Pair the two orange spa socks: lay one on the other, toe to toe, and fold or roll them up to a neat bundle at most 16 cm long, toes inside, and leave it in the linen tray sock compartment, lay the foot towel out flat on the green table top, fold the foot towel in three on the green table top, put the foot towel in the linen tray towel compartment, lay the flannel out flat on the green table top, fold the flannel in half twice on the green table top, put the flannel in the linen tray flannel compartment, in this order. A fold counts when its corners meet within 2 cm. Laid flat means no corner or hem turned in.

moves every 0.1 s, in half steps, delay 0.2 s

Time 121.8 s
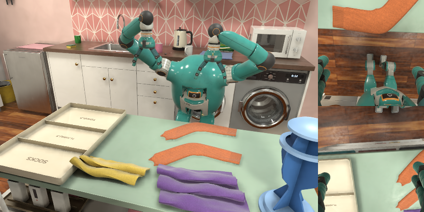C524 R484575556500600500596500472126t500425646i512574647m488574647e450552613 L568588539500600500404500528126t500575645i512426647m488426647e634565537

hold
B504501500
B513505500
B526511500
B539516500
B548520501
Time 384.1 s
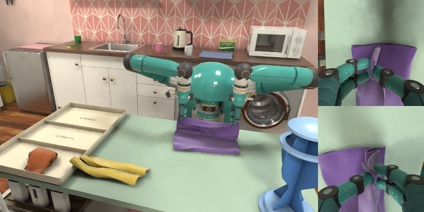C524 R529626496500600503518497598000t500494641i512512645m488511645e467568537 L588623483500600503482502402001t500509643i512491645m488491645e662571487

R493526465 L493540463497496501500
R494526466498498499500 L494538466
R497524470 L495534469500498500500
R498522477 L493528472m500517492
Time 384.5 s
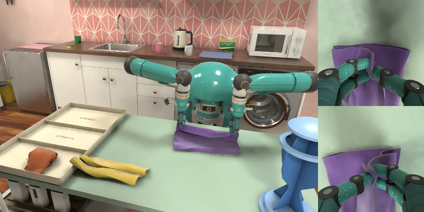C524 R527632489500600503517497599000t500494641i512512645m488511645e468572534 L586632475500600502484502401001t500509643i512491645m488491645e660575484

R497514483499498502500 L494520479
R499510488 L497514488
R500506496500500500500 L499508493
hold
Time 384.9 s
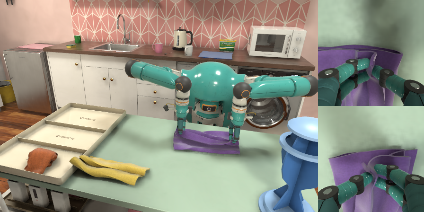C524 R527636483500600503515497599000t500494641i512512645m488511645e470574531 L585638469500600502485502401000t500509643i512491645m488491645e658579482

R500500500
hold
hold
hold
R498492504 L501492503
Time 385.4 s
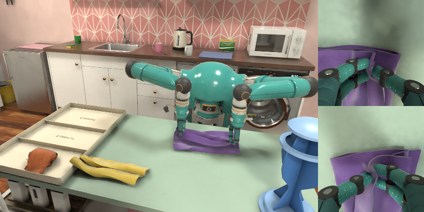C524 R527637483500600503515497599000t500494641i512512645m488511645e470575530 L585639469500600502485502401000t500509643i512491645m488491645e658579482

R498486508 L501484507
R499476511 L503476512
R499470515 L504468515
R501464521 L504460520
R501462525 L505456527
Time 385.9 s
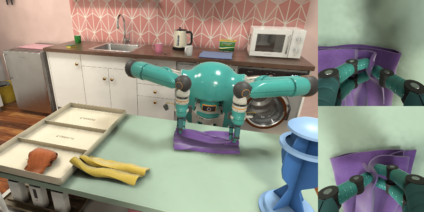C524 R526634484500600503515497599000t500494641i512512645m488511645e470574531 L585636470500600502485502401000t500509643i512491645m488491645e658578483

R502464528 L506454529e506472514
R503464530 L507452530
R503464535e494478522 L508454533
R505464536 L507458537
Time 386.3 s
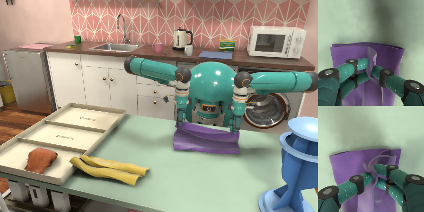C524 R527627489500600502515498599000t500494641i512512645m488511645e468570535 L586627475500600502485502401000t500509643i512491645m488491645e660573485

R506466538 L506458538
R507468541 L505456540
R506476543 L506460543
R506486543 L507466546
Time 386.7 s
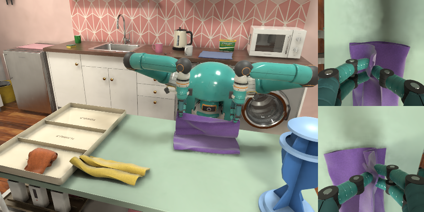C524 R528619497500600502515498599000t500494641i512512645m488511645e467566539 L588617483500600502485502401000t500509643i512491645m488491645e661569488

R507500541 L506480547
R506512538 L506494547
R507520532 L506506543
R505522527 L505510536
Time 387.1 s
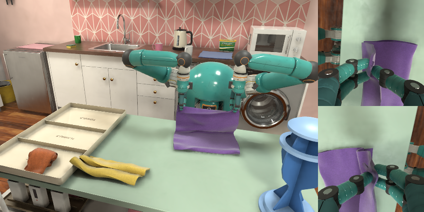C524 R529616506500600502515498599000t500494641i512512645m488511645e465564543 L589610493500600502485502401001t500509643i512491645m488491645e662565490

R504520520 L504512529
R503516512 L504510520
R501510507 L502506510
Re500494504 L501502503
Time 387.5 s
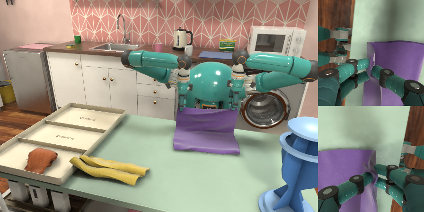C524 R530620512500600502515498599000t500494641i512512645m488511645e463565545 L590612501500600502485502401001t500509643i512491645m488491645e663564491

hold
hold
hold
hold
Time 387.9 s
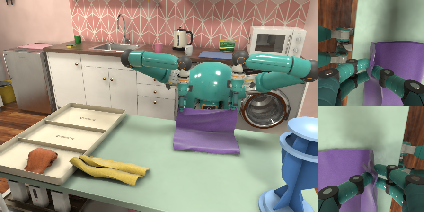C524 R530621513500600503515497599000t500494641i512512645m488511645e463565546 L590613502500600502485502401001t500509643i512491645m488491645e663564491

hold
hold
hold
R500498496 L499500493
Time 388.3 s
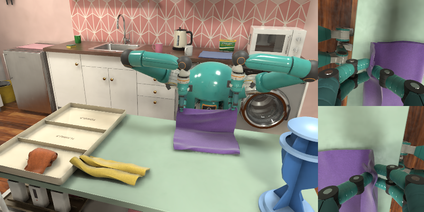C524 R530621513500600503515497599000t500494641i512512645m488511645e463565546 L590613502500600502485502401001t500509643i512491645m488491645e663564491

R501498489 L498500486
R499498484 L497502479
R497500479 L496504471
R495500473 L495506464e499502497
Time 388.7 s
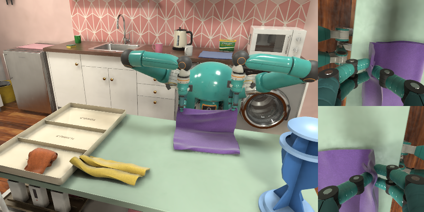C524 R530621512500600503515497599000t500494641i512512645m488511645e463565545 L590613501500600502485502401001t500509643i512491645m488491645e663564491

R495498469 L494508462
R496500467 L496510462
R496504467 L496518462
R494510466 L496524462
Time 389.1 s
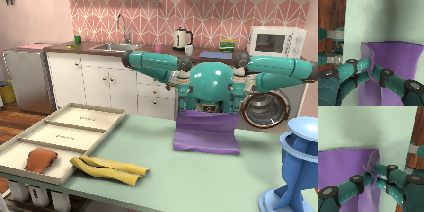C524 R529621507500600503515497599000t500494641i512512645m488511645e464565543 L589614494500600502484502401001t500509643i512491645m488491645e663565490

R493516468 L495530464
R493522468 L495536464
R493524468 L493536465
R493524470 L493536468
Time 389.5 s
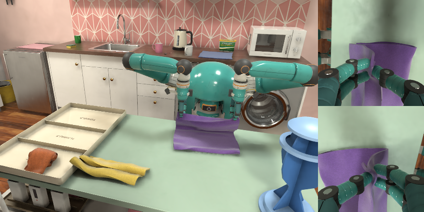C524 R528623499500600503515497599000t500494641i512512645m488511645e466567539 L588619486501600502485502401001t500509643i512491645m488491645e662569488

R494524471 L495534469
R496524471 L495534469
R498524472 L493534468
R497524474 L494534471
